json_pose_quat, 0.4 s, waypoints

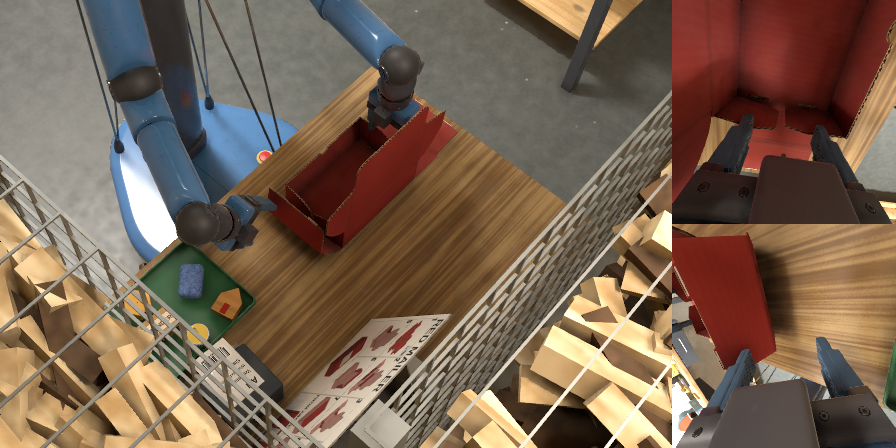R 456 -238 871, -1 62 -79, 1 -79 -62, 75. L 505 98 864, 0 0 -100, -100 0 0, 70. Base. Camera 1129 -846 2503, -30 38 -87, 74 67 4
{"right": {"position": [0.456, -0.238, 0.871], "rotation": [0.326, -0.945, -0.004, 0.002], "gripper": 0.075}, "left": {"position": [0.505, 0.098, 0.864], "rotation": [0.001, -0.708, 0.706, -0.002], "gripper": 0.070}, "base": [0.000, 0.000, 0.000]}

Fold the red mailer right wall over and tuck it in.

{"right": {"position": [0.512, -0.238, 0.867], "rotation": [0.380, -0.925, -0.001, 0.001]}, "left": {"position": [0.505, 0.098, 0.858], "rotation": [-0.003, -0.708, 0.706, 0.000]}}
